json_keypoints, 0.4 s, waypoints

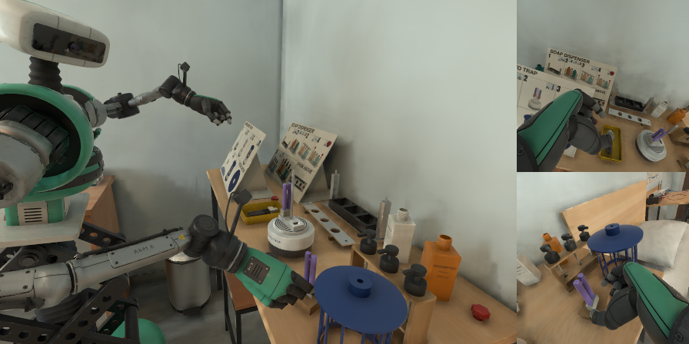R 477 -458 68, 74 17 -65, 22 -98 0, 31, tips 15 16 124, 15 78 125, 7 44 74, -10 40 66, -22 39 59. L 506 54 325, 21 -74 -64, -96 -27 0, 17, tips 15 -25 124, 16 -69 125, 7 -43 74, -10 -40 66, -22 -39 60. Camera 211 -812 442, 42 85 -31, 90 -44 0
{"right": {"points": [388.1, -478.3, 145.6, 471.5, -433.7, 67.5, 482.7, -483.0, 67.6], "thumb": [15.0, 15.5, 124.2], "index": [15.3, 78.4, 125.4], "middle": [6.6, 43.8, 74.1], "ring": [-10.1, 40.2, 65.6], "little": [-21.7, 39.2, 59.4]}, "left": {"points": [481.4, 143.5, 401.6, 488.5, 49.5, 325.2, 523.8, 59.2, 325.3], "thumb": [15.1, -24.6, 123.9], "index": [15.5, -69.1, 125.3], "middle": [6.5, -43.2, 73.8], "ring": [-9.9, -40.3, 65.9], "little": [-21.6, -39.3, 59.6]}}

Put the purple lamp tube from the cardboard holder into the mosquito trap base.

{"right": {"points": [417.5, -473.1, 110.2, 500.8, -429.2, 32.2, 511.8, -475.6, 32.3], "thumb": [14.5, 17.0, 124.8], "index": [14.8, 76.5, 125.9], "middle": [5.6, 43.8, 74.1], "ring": [-10.1, 40.2, 66.5], "little": [-20.7, 39.1, 59.4]}, "left": {"points": [481.8, 143.4, 401.5, 488.8, 49.4, 325.1, 524.2, 59.1, 325.2], "thumb": [15.3, -25.2, 123.9], "index": [15.4, -68.8, 125.3], "middle": [5.7, -43.7, 74.0], "ring": [-9.9, -40.3, 65.3], "little": [-21.2, -38.6, 59.0]}}
